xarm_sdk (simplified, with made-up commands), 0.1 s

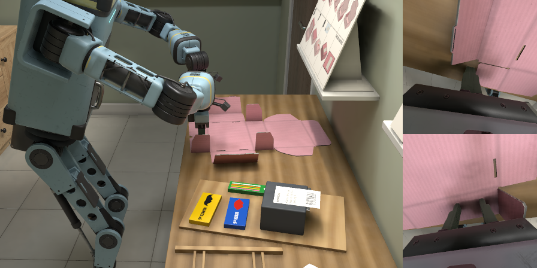R 409 -49 15, 0 0 -100, 0 -100 0, 44. L 407 196 12, 0 0 -100, 0 -100 0, 0. Base. Camera 345 -1471 770, 4 89 -46, 100 -5 -1
right.set_servo_cartesian([408.8, -48.8, 14.8, 180.0, -0.2, 0.2])
right.set_gripper_position(336)
left.set_servo_cartesian([407.2, 196.0, 12.1, -180.0, 0.0, 0.2])
left.set_gripper_position(0)
base.move(0.0, 0.0, 0.0)

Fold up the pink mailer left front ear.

right.set_servo_cartesian([407.9, -49.0, -0.2, 180.0, 0.0, 0.2])
left.set_servo_cartesian([408.2, 189.1, 10.1, -180.0, -0.1, 0.2])
left.set_gripper_position(2)
base.move(0.0, 0.1, 0.0)
